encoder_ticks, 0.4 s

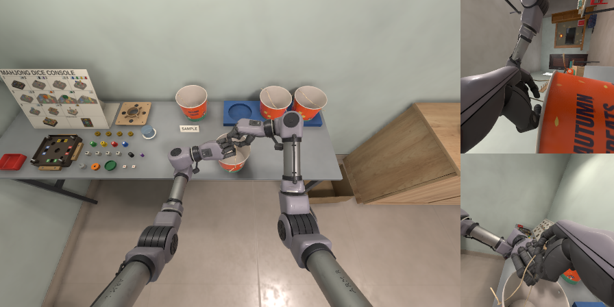R joints 36 -6 82 65 -96 -43, 565 -6 1028, -17 56 -81, 31 81 50, 0, tips 14 42 108, 21 48 109, 5 45 63, -12 43 56, -28 40 51. L joints 28 -3 45 -83 79 24, 593 -8 964, 61 -73 -32, 47 65 -60, 4, tips 15 -33 109, 22 -60 110, 5 -43 74, -11 -40 66, -27 -38 60. Torso joints 501. Base. Head 0 62. Camera 224 0 1596, 47 0 -88, 0 -100 0
2455,1984,2980,2791,956,1556,0,14,42,108,21,48,109,5,45,63,-12,43,56,-28,40,51,2367,2017,2560,1108,2943,2319,4,15,-33,109,22,-60,110,5,-43,74,-11,-40,66,-27,-38,60,501,0,0,2048,2049,2754

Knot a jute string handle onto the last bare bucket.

2455,1984,2980,2791,956,1556,0,17,51,103,20,41,104,5,45,63,-12,42,56,-27,39,52,2367,2017,2560,1108,2943,2319,0,15,-38,109,22,-56,110,5,-43,74,-12,-40,66,-27,-37,60,501,0,0,2048,2049,2754
